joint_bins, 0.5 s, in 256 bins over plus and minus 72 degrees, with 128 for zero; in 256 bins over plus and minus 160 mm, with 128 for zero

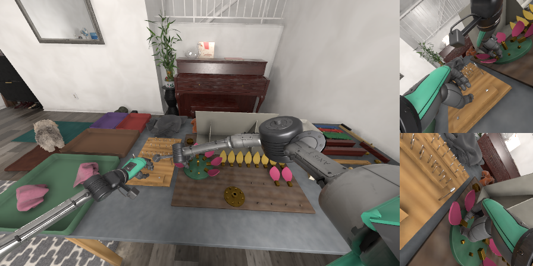R joints 82 23 -110 80 40 -69 88, 568 -111 44, -2 -19 -98, 97 -23 2, 5, tips 15 33 124, 15 61 126, 6 45 63, -10 43 56, -22 42 51. L joints 44 46 -67 98 30 -21 29, 545 74 80, 34 -25 -91, -72 55 -42, 15, tips 15 -31 125, 21 -62 126, 4 -62 126, -12 -62 122, -28 -65 109. Torso joints 321. Base. Camera 109 -27 592, 76 -25 -60, -30 -95 2

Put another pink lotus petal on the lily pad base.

128 128 128 128 128 128 128 46 128 121 128 127 136 128 128 128 131 128 127 132 128 128 131 128 128 128 128 128 128 128 41 128 128 128 128 128 128 128 128 128 128 128 128 128 128 128 128 128 128 128
